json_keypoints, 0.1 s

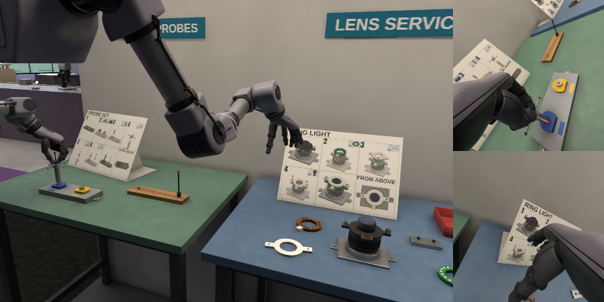R 584 -427 1120, 7 3 -100, 91 -41 5, 96, tips 15 -12 123, 26 105 124, 5 106 125, -16 106 122, -40 102 103. L 389 410 1014, -1 1 -100, -79 61 1, 5, tips 16 -36 124, 21 -53 124, 5 -59 125, -12 -43 56, -28 -40 51. Base. Camera -449 -623 1399, 90 34 -28, 36 -93 2
{"right": {"points": [576.3, -430.3, 1239.2, 531.7, -403.2, 1116.6, 637.1, -451.1, 1122.5], "thumb": [15.0, -12.0, 123.1], "index": [25.9, 105.4, 124.4], "middle": [5.0, 106.3, 125.3], "ring": [-16.1, 106.2, 121.7], "little": [-39.7, 102.0, 103.2]}, "left": {"points": [389.5, 408.0, 1134.0, 378.9, 417.1, 1014.2, 398.3, 402.0, 1013.9], "thumb": [15.9, -36.4, 123.7], "index": [21.0, -52.8, 124.1], "middle": [5.0, -59.3, 124.7], "ring": [-11.8, -43.1, 55.6], "little": [-27.8, -40.4, 50.5]}, "base": [0.0, 0.0, 0.000]}

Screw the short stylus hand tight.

{"right": {"points": [576.3, -431.0, 1239.6, 531.7, -403.8, 1117.0, 637.2, -451.7, 1122.9]}, "left": {"points": [389.7, 409.4, 1133.9, 384.5, 419.2, 1014.0, 393.0, 401.1, 1013.8], "thumb": [16.0, -50.6, 118.7], "index": [21.1, -48.4, 122.3], "middle": [5.0, -51.1, 121.3], "ring": [-11.6, -43.3, 55.6], "little": [-27.4, -39.6, 51.1]}, "base": [0.0, -0.2, 0.000]}
